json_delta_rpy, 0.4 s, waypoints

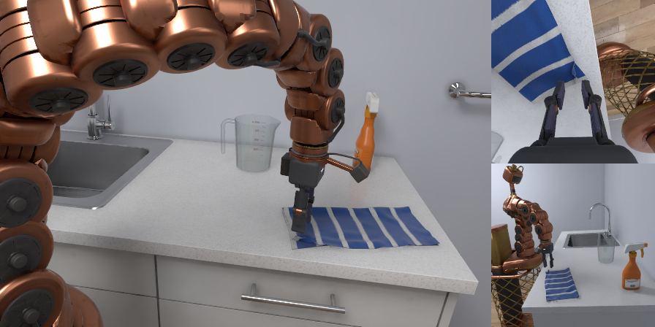R 337 -396 960, 0 0 -100, -96 27 0, 30. Camera -277 -360 1313, 92 12 -37, 14 -99 4

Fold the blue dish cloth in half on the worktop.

{"arm": {"position": {"x": 0.9, "y": 2.8, "z": -27.5}, "rotation": {"roll": 0.0, "pitch": 0.0, "yaw": 6.0}, "grip": 0.35}}
